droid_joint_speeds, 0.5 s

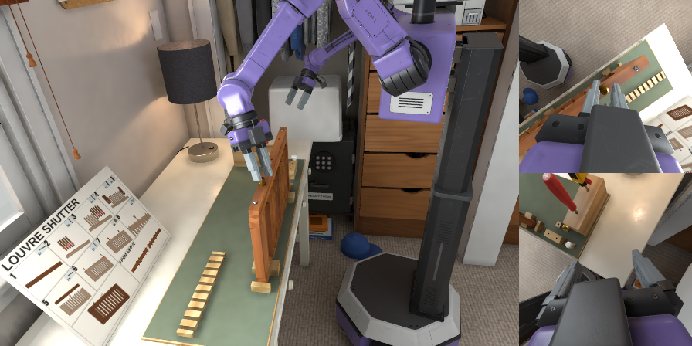R joints 106 64 53 108 -63 -37 -9, 532 -210 202, 32 50 -81, 76 -64 -10, 94. L joints 149 11 -33 106 -1 -63 143, 351 525 296, -35 22 -91, 53 85 0, 24. Torso joints 841. Base. Camera 5 1208 746, 40 -77 -50, -91 -41 -9

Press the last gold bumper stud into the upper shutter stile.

[0.00, 0.00, 0.00, -0.01, 0.01, 0.00, 0.00, 0.00, 0.01, -0.30, 0.23, 0.15, 0.15, 0.44, 0.10, 0.75, -0.001, 0.000, 0.000, 0.000]
